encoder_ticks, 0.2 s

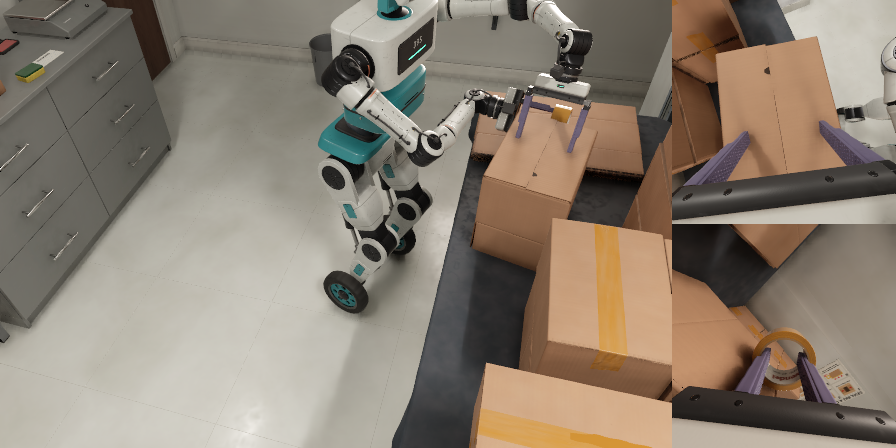R joints 52 -6 -91 85 -37 -86 138, 553 142 239, 99 11 -1, -7 66 75, 49. L joints 104 7 -96 55 -63 78 -39, 572 -38 297, 3 -35 -94, -100 -7 0, 128. Torso joints 355. Base. Camera 861 -1326 1248, -44 54 -71, 81 58 -6
2645,1976,1009,3019,1626,1071,3621,49,3229,2131,955,2679,1326,2936,1607,128,355,0,0,2048

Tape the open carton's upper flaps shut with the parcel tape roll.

2655,1974,1008,3022,1634,1062,3586,80,3226,2130,950,2681,1319,2932,1609,128,355,0,0,2048
